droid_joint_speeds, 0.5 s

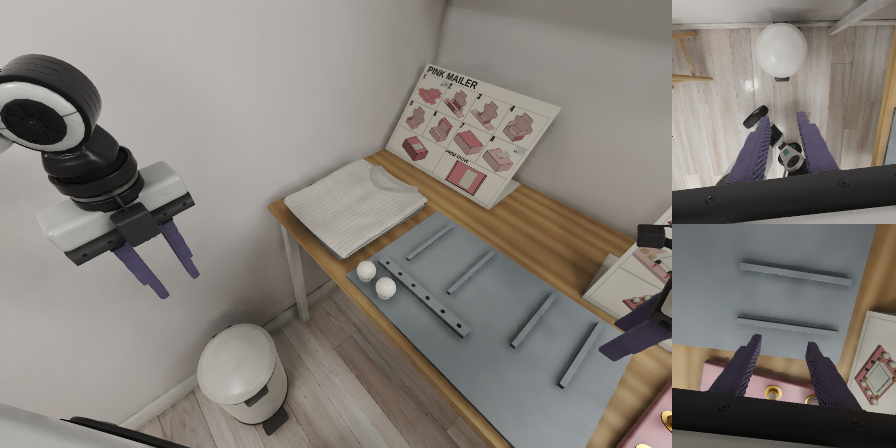R joints 55 66 -58 98 -104 90 -24, 445 -395 109, 0 0 -100, 79 -62 1, 60. L joints 102 77 -93 133 98 -94 -64, 320 303 224, 0 0 -100, 86 -51 0, 36. Torso joints 377. Base. Camera 148 19 586, 67 16 -73, 23 -97 0

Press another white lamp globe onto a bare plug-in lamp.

[0.10, -0.48, -0.09, 0.10, -0.17, 0.19, 0.51, 0.53, 0.00, 0.00, 0.00, 0.00, 0.00, 0.00, 0.00, 0.72, 0.000, 0.000, 0.000, 0.000]
